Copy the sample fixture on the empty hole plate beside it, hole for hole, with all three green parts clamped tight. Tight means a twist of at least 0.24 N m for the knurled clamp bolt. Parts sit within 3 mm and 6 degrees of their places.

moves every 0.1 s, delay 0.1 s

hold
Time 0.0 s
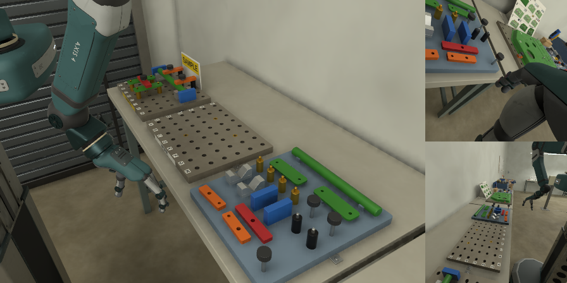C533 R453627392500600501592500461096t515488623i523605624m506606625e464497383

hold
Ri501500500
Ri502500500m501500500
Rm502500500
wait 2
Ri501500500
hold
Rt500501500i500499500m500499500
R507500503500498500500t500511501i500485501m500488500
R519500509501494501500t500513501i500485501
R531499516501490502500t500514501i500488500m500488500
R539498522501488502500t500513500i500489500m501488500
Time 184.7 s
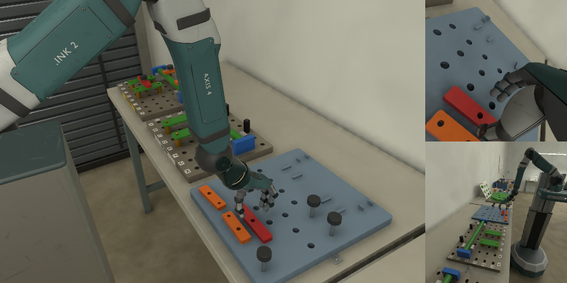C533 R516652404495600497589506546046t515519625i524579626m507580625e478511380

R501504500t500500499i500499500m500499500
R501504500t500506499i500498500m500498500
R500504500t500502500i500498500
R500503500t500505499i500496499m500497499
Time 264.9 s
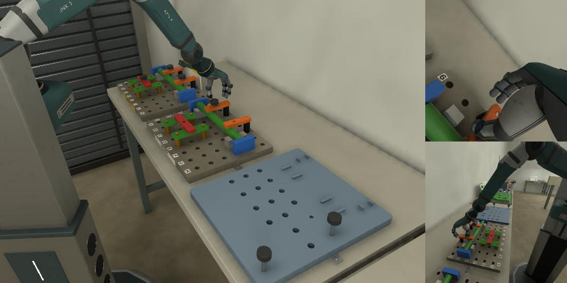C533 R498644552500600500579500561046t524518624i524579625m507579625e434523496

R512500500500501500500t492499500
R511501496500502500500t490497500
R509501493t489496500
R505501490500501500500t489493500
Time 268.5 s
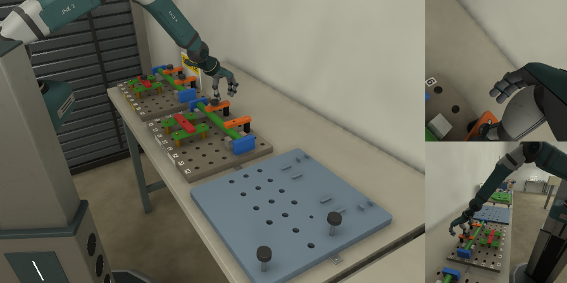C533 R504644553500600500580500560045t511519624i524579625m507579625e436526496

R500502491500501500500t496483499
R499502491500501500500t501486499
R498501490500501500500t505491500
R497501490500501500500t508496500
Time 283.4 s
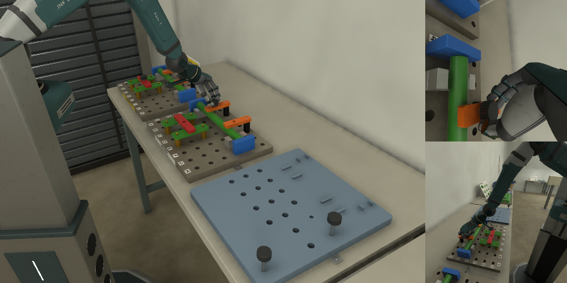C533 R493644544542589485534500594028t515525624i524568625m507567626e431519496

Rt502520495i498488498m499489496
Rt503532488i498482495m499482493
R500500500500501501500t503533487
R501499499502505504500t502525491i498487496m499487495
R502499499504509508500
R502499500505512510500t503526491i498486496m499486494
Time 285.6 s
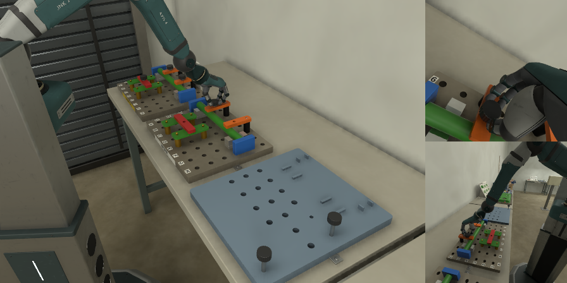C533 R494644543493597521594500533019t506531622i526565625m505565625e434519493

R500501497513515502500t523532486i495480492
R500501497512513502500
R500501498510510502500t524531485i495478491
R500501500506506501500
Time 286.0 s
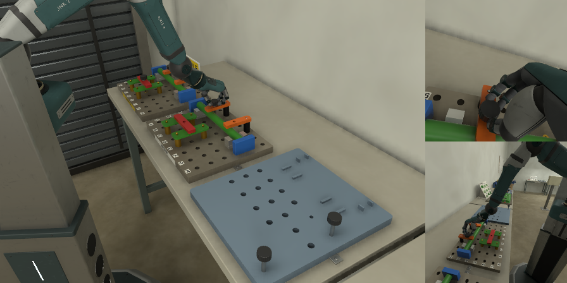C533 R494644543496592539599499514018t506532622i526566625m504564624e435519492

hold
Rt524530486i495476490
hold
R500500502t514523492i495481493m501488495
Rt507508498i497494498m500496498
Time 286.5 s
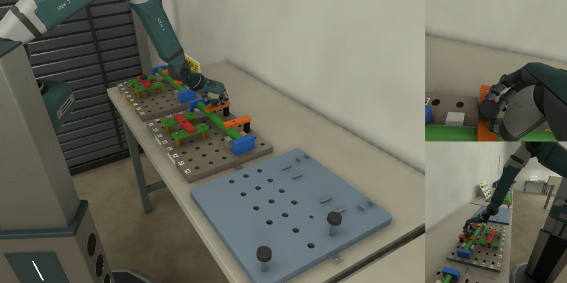C533 R494645542497590543600500509017t507532621i527566625m504563624e435520492

R500499502t500499500i499501500m500501500
Rt501497500i500503500m500503500
Rt502495500i500505500m500504500
R501500501t507486502i500511499m501513500
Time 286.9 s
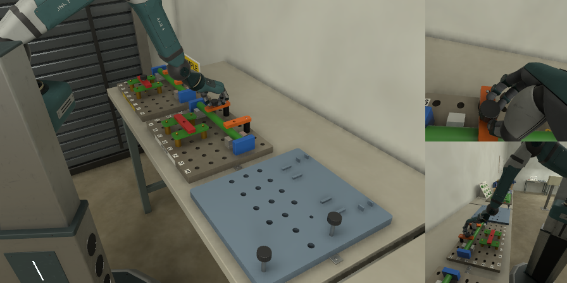C533 R494644543497590544600500508024t505529621i526569626m504567625e435520492

R501500500500500500500t509484503i499508500m502514501
Rt508489503m502508501
Rt504497501i499500500m501501500
Ri499499500
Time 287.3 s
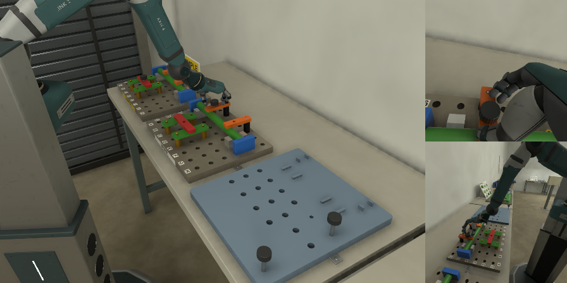C533 R494644543497590544600500508049t514514624i525578625m506579625e435520492

R500499500t500502500m500498500
R500490499
R500480498t500501500
R502479494500501500500
R504485488500503500500
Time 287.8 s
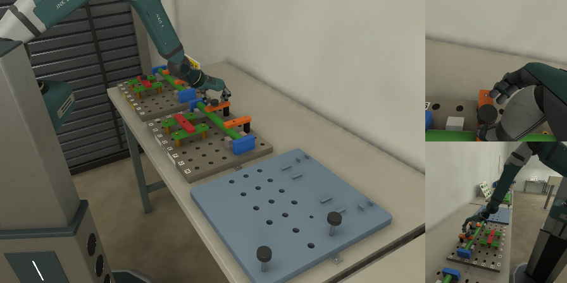C533 R494640542497590544600499508046t515516624i524577625m506577625e434516491

R507493480500504501500
R509497477500505500500
R506500483
hold
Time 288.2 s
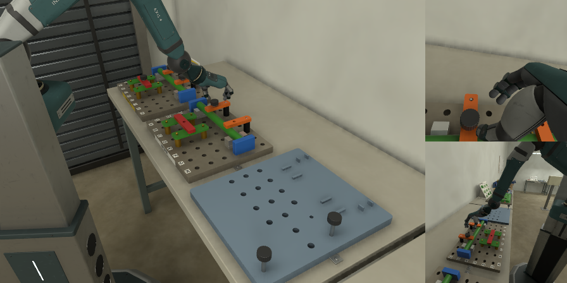C533 R497636535499590544600500503046t515517624i524577625m506577625e434513486

R501500499
hold
hold
hold
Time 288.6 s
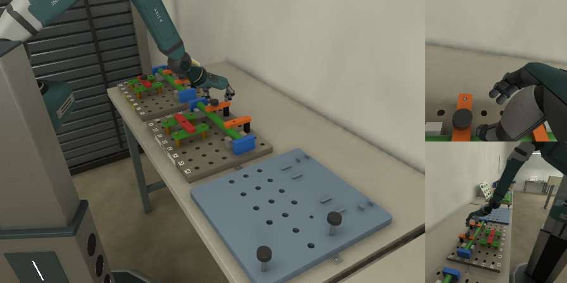C533 R498636534500590544600499502046t515517624i524577625m506577625e434512486

hold
R501500500
hold
R500500499
hold
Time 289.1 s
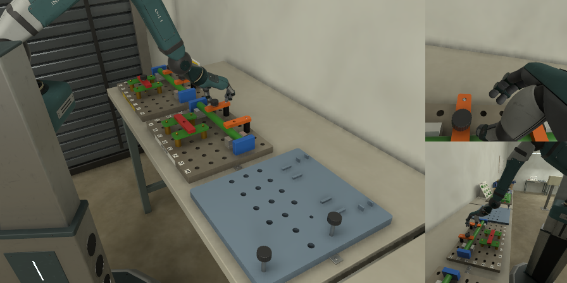C533 R498636534500590544600499502046t515517624i524577625m506577625e434513486

hold
R500499501 B500500497
B499500491
B499500481
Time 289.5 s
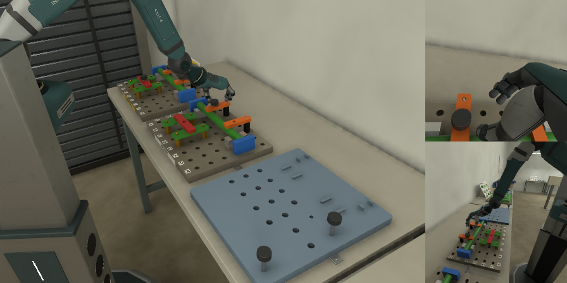C533 R498636533500590544600499502046t515517624i524577625m506577625e434512486

B498500471
R500500499 B498500461
B497500452
R500500499 B496500444
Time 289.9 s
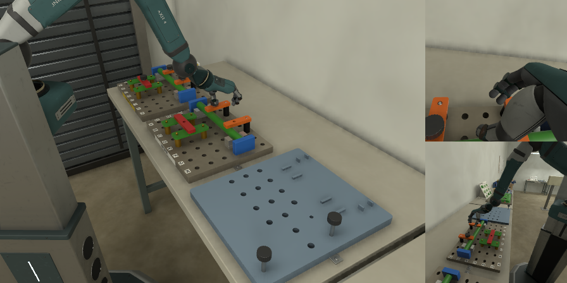C533 R507636520504590544600499492046t515517624i524577625m506577625e440512477

R501500499 B496500437
B496500431
B495500426
B494500421
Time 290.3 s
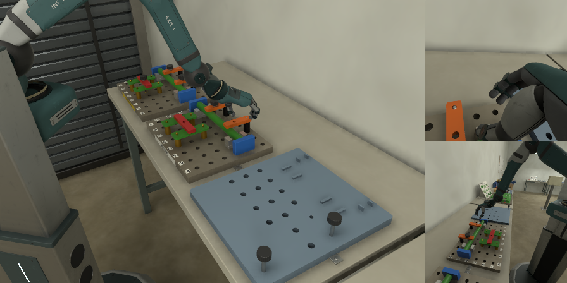C533 R519636496511590542597499476046t515517624i524577625m506577625e445512466

B494500418
R500500499 B495500416
B495500416
B494500416
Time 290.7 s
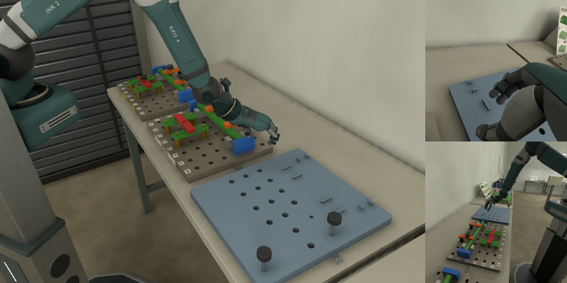C533 R529636457521590539589499454046t515517624i524577625m506577625e450512446

B494500418
B495500421
B495500425
B495500431
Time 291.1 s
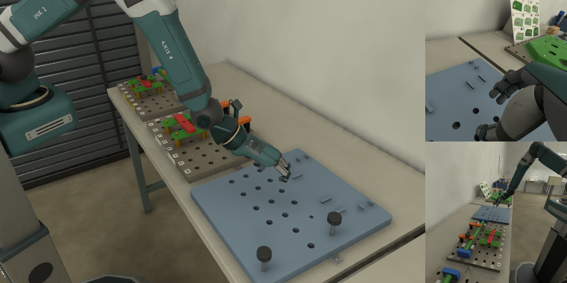C533 R529636413530590532574499432046t515517624i524577625m506577625e450512420

B496500438
B496500445
R500500501 B497500454
B497500463
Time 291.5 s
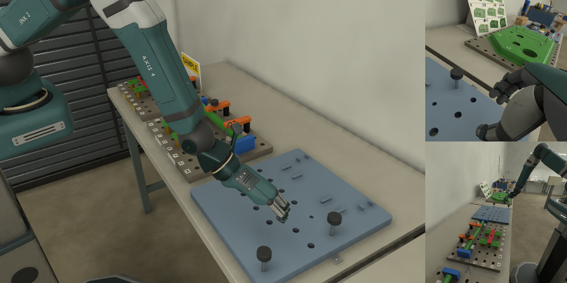C533 R524636387535590527562499422046t515517624i524577625m506577625e448512409

B498500472
R500500501 B499500482
B500500492
hold
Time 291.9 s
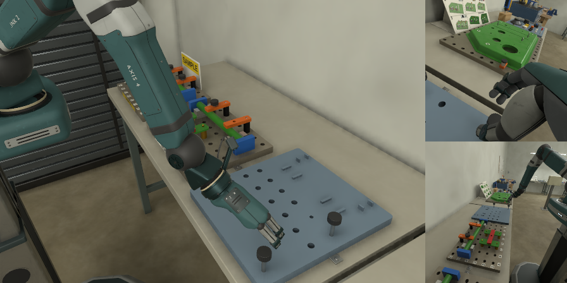C533 R519636373537590524555499416046t515517624i524577625m506577625e445512402

hold
hold
R500501499498497502500 B500500500
R501501499495494504500
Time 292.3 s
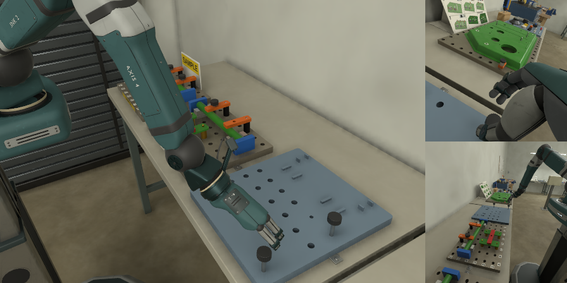C533 R519636373537590523555499416046t515517624i524577625m506577625e445512401

R501502498493490506500
R500503498492488508500
R500503498491487509500
R501503497491487509500
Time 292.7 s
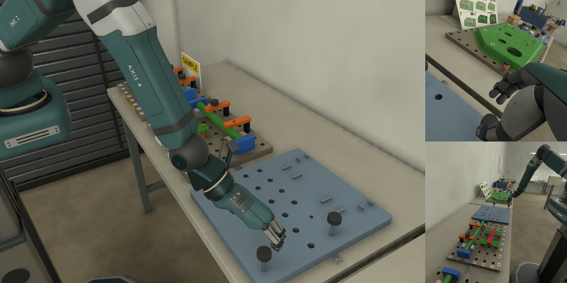C533 R519637372527595519565497424046t515517624i524577625m506577625e445513401

R501503497491486509500
R500503497491486508500
R500503498492487508500
R501503498493487507500
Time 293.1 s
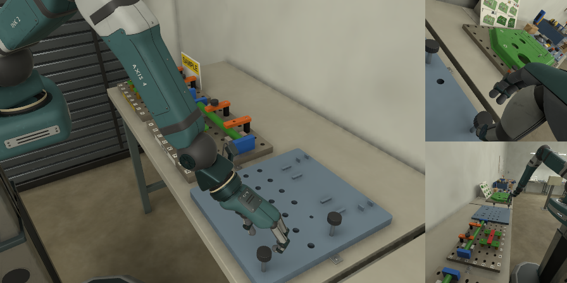C533 R519639370510599509581497441046t515517624i524577625m506577625e446514401

R501503498494489506500
R500504498495491505500
R500510499497494503500
R499518500498497502500
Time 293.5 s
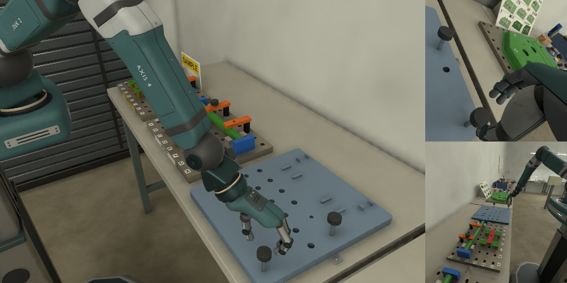C533 R519640369502600502588499453046t515517624i524577625m506577625e447515401

R500521500
R500518500
R500510500
hold
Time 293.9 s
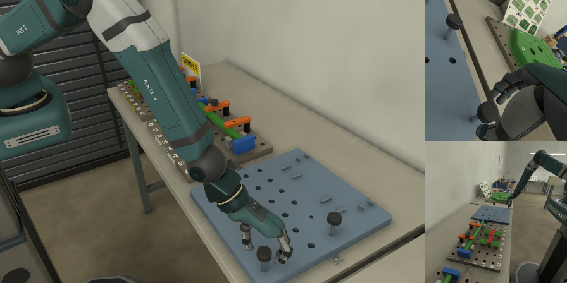C533 R518648369500600500589500455046t515517624i524577625m506577625e449520400

R500500500
hold
Rt500505500i500494500m500494500
Rt500511500i500488500m500488500
Rt500511500i500489500
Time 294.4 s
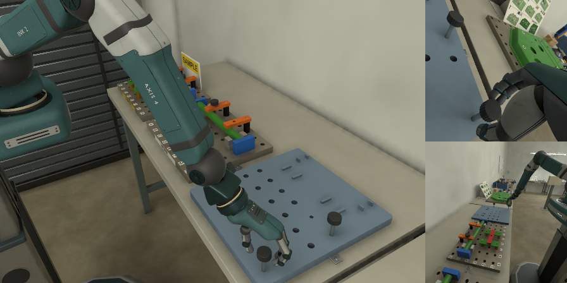C533 R518649369500600500589500455040t515519624i524574626m506574625e450521399

Rt501508499i499496499m500496499
Rt502520494i498491497m500492496
Rt504532488i498485495m500486494
Rt503529489i498484495
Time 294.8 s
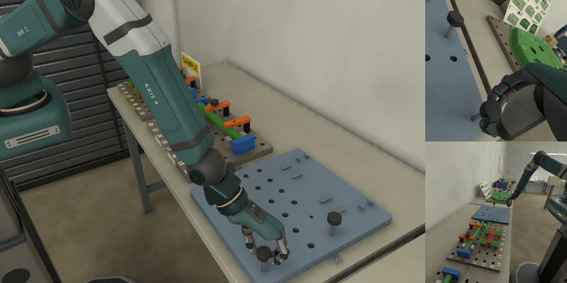C533 R518649369500600500589500455024t515528623i523568625m506567625e450521399

R500498500t503529489i498483495m499485494
R500496500t503527490
R500493501t502525491i498485496m499487495
R500492501t502522493i498487497m500489496
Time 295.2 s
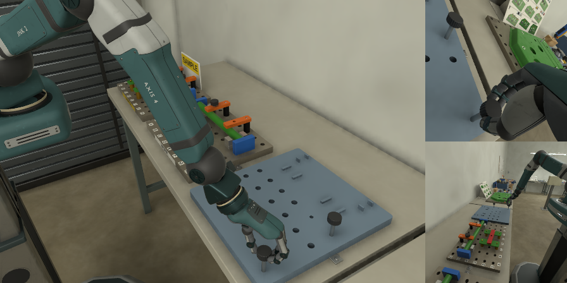C533 R518648369500600500589500455023t515528624i524567625m506566625e449521400

R500491500t502519494i499489497m500491497
R500490500t501517495i499490497m500492497
R500484500t501514496i499492497
R500479501t501513497i499492498m500493498
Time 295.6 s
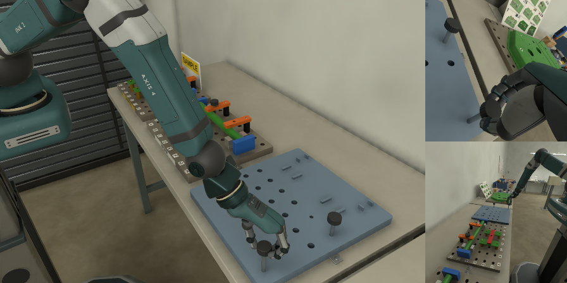C533 R518644369500600500589500455024t515528624i524567625m506566625e448518400

R499475503500499500500t501512497i499493498m500494498
R497474508t501515496i498492498m500493498
R494478516500497500500t502516496
R491485525500496500500t502517495i499490498m500491497
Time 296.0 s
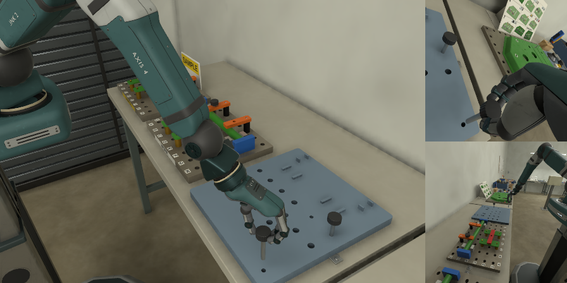C533 R517633373500600500590500457025t515527624i524567625m506566625e443508404

R488491536500494500500t502518495
R485494545500493500500
R483495550500492500500t502517495m500492497
R483495552500491500500t501515496i498492498
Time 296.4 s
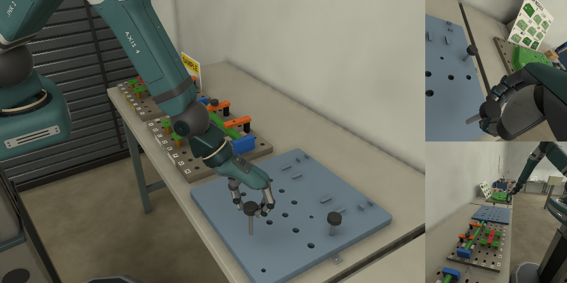C533 R512630387500600499593499464024t515527624i525566626m506566625e441503409

R483496552500490501500m500493498
R483496553500490501500t501514497
R483495553500490500500
R483495554500489500500t502513497i499493498
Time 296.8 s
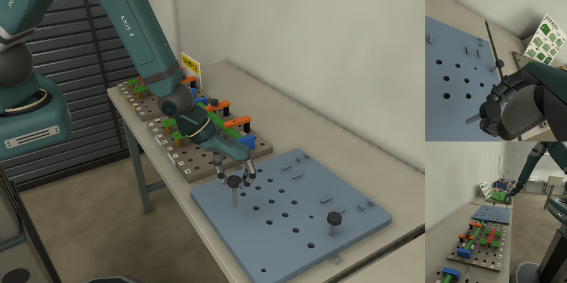C533 R504628408501600499598499478025t514527624i524566626m507566625e438497419

R482495554500488501500m499494498
R483495554500488501500t502512497i499494498
R483495554500488500500t501511497m500495498
R483496554500487500500
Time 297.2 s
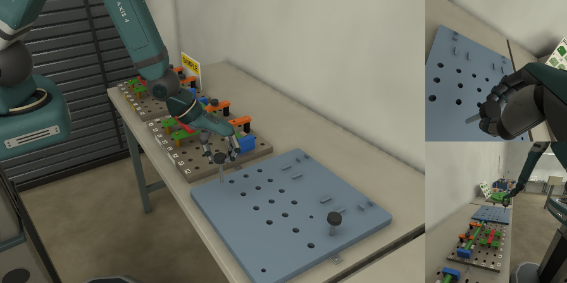C533 R496626432501600498600499497025t515526624i524566625m506566625e434491431

R482495555500487500500t501512497
R482495555501486500500t501514496i499493498m500494498
R483495555500486500500t502516496i499492498m499493498
R483495555500485500500
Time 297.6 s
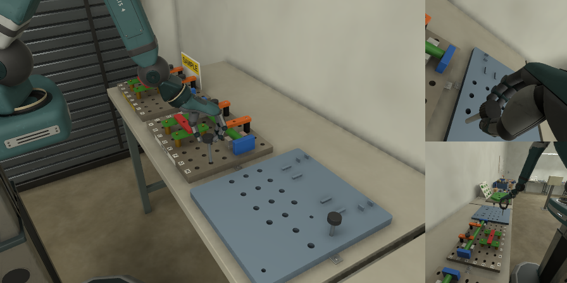C533 R489624450501600498599499514025t515527624i524566625m507566625e430489438

R482495555500485500500
R482495555501486500500
R482495555501486501500
R482495555500485500500
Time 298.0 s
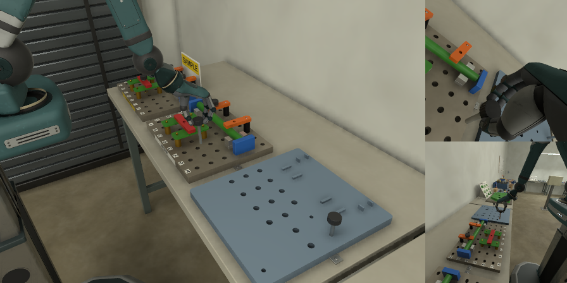C533 R481622474502600498593499537024t515527624i524566625m506566625e425487450

R482495556500485500500t501514496
R481495555501486500500
R481495555501486500500
R481496554500486500500
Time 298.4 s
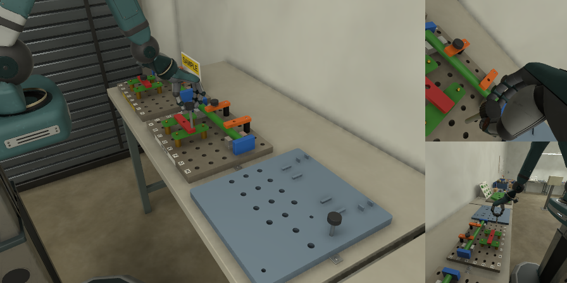C533 R473620495503600499583499556024t515527624i524566625m506566625e420487458

R483497548500488500500
R486500541501490500500
R489506531501493500500
R492513522501495500500
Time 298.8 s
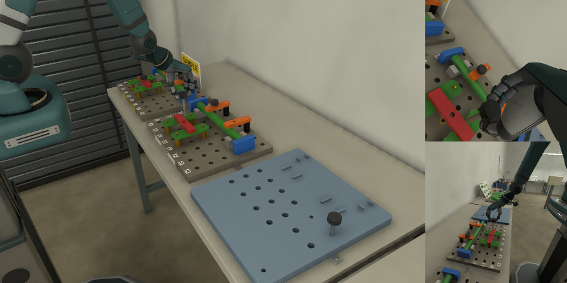C533 R468620510503600499574499567024t515527624i524566625m506566625e418488463

R495517513
R498516506
R499509502
R499503501500500500500
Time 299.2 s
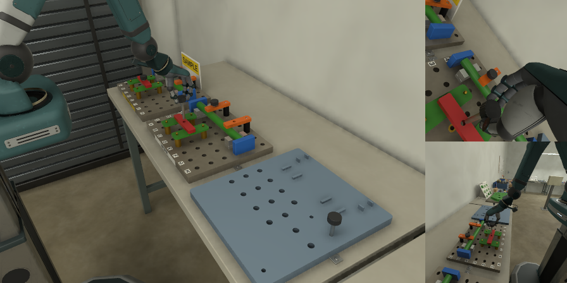C533 R466626515503600499572499569024t515527624i524566625m506566625e421492469

hold
R500500500
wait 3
R501500500
hold
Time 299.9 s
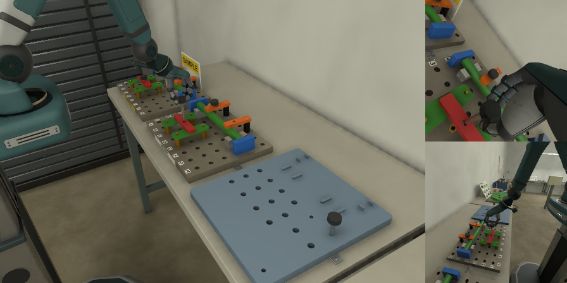C533 R466626515503600499572499569024t515527624i524566625m506566625e421493470

hold
hold
R500500500499500501500
R500501500499501502500
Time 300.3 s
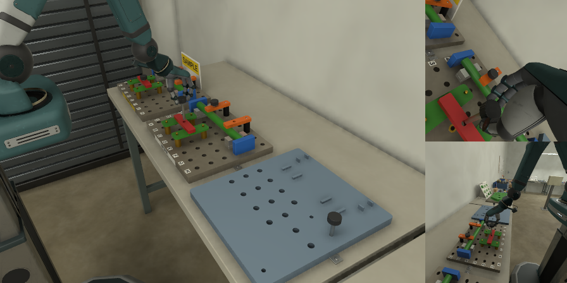C533 R466626515502600499572499569024t515527624i524566625m506566625e421493470

R500501500499501502500
R500501500
R500503500
R500506500
